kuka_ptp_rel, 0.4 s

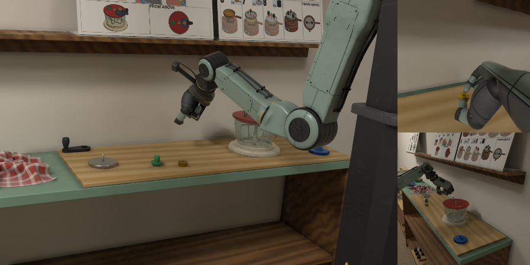R joints -19 7 106 -18 -74 62, 636 160 923, 24 34 -91, 82 -58 0, 11, tips 22 35 129, 24 75 131, 8 54 76, -13 52 68. Torso joints 711. Camera -775 794 1303, 86 -43 -25, -43 -90 7

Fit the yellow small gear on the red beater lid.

PTP_REL {A1 15.49, A2 -1.25, A3 9.38, A4 15.28, A5 -5.04, A6 -20.86}
GRIP(0.0)
